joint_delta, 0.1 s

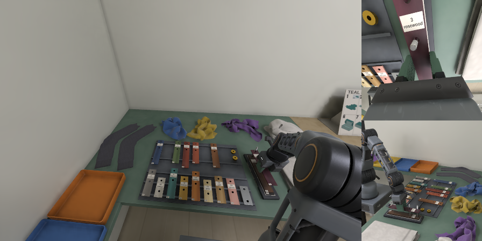R joints 26 15 114 7 44 -36, 447 -172 71, 15 2 -99, 10 -100 0, 35. Torso joints 405. Base. Camera 27 176 628, 80 9 -60, 11 -99 0

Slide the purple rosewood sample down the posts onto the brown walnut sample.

R500515512503474496494 B500500500
